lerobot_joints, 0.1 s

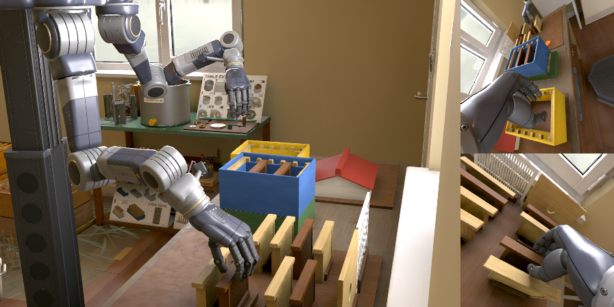R joints 41 14 3 84 22 -65 -31, 465 -452 97, 7 5 -100, 97 -26 5, 28, tips 15 25 125, 21 69 126, 4 68 126, -13 69 122, -27 71 109. L joints 75 49 -62 92 84 -102 -69, 405 311 242, 0 -1 -100, -22 98 -1, 29, tips 15 -25 124, 21 -69 126, 4 -69 126, -12 -69 121, -28 -71 109. Torso joints 726. Base. Camera 550 -1387 605, -9 95 -28, 100 9 -2
{"right_j1.pos": 41.0, "right_j2.pos": 14.5, "right_j3.pos": 2.5, "right_j4.pos": 84.4, "right_j5.pos": 22.4, "right_j6.pos": -65.4, "right_j7.pos": -30.9, "right_grip.pos": 29, "right_thumb_x.pos": 15.0, "right_thumb_y.pos": 25.3, "right_thumb_z.pos": 124.6, "right_index_x.pos": 20.6, "right_index_y.pos": 68.8, "right_index_z.pos": 125.8, "right_middle_x.pos": 4.1, "right_middle_y.pos": 68.2, "right_middle_z.pos": 125.7, "right_ring_x.pos": -12.8, "right_ring_y.pos": 69.1, "right_ring_z.pos": 121.8, "right_little_x.pos": -27.4, "right_little_y.pos": 70.8, "right_little_z.pos": 109.5, "left_j1.pos": 75.3, "left_j2.pos": 49.1, "left_j3.pos": -62.1, "left_j4.pos": 92.2, "left_j5.pos": 83.9, "left_j6.pos": -101.6, "left_j7.pos": -68.7, "left_grip.pos": 30, "left_thumb_x.pos": 15.0, "left_thumb_y.pos": -24.5, "left_thumb_z.pos": 124.5, "left_index_x.pos": 21.1, "left_index_y.pos": -68.8, "left_index_z.pos": 125.7, "left_middle_x.pos": 3.8, "left_middle_y.pos": -68.7, "left_middle_z.pos": 125.6, "left_ring_x.pos": -12.2, "left_ring_y.pos": -69.0, "left_ring_z.pos": 121.5, "left_little_x.pos": -28.0, "left_little_y.pos": -71.2, "left_little_z.pos": 109.3, "t1.pos": 725.8, "forward.pos": 0.0, "left.pos": 0.0, "turn_left.pos": 0.0}

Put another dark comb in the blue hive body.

{"right_j1.pos": 41.0, "right_j2.pos": 14.4, "right_j3.pos": 2.5, "right_j4.pos": 84.4, "right_j5.pos": 22.4, "right_j6.pos": -65.4, "right_j7.pos": -30.9, "right_grip.pos": 27, "right_thumb_x.pos": 14.9, "right_thumb_y.pos": 27.9, "right_thumb_z.pos": 124.6, "right_index_x.pos": 20.6, "right_index_y.pos": 65.3, "right_index_z.pos": 125.8, "right_middle_x.pos": 4.1, "right_middle_y.pos": 65.2, "right_middle_z.pos": 125.7, "right_ring_x.pos": -12.8, "right_ring_y.pos": 66.1, "right_ring_z.pos": 121.8, "right_little_x.pos": -27.4, "right_little_y.pos": 68.2, "right_little_z.pos": 109.5, "left_j1.pos": 75.3, "left_j2.pos": 49.1, "left_j3.pos": -62.1, "left_j4.pos": 92.3, "left_j5.pos": 83.9, "left_j6.pos": -101.6, "left_j7.pos": -68.7, "left_grip.pos": 30, "left_thumb_x.pos": 14.9, "left_thumb_y.pos": -24.6, "left_thumb_z.pos": 124.5, "left_index_x.pos": 21.1, "left_index_y.pos": -68.7, "left_index_z.pos": 125.7, "left_middle_x.pos": 3.8, "left_middle_y.pos": -68.6, "left_middle_z.pos": 125.7, "left_ring_x.pos": -12.2, "left_ring_y.pos": -69.0, "left_ring_z.pos": 121.5, "left_little_x.pos": -28.0, "left_little_y.pos": -71.1, "left_little_z.pos": 109.3, "t1.pos": 725.8, "forward.pos": 0.0, "left.pos": 0.2, "turn_left.pos": 0.0}
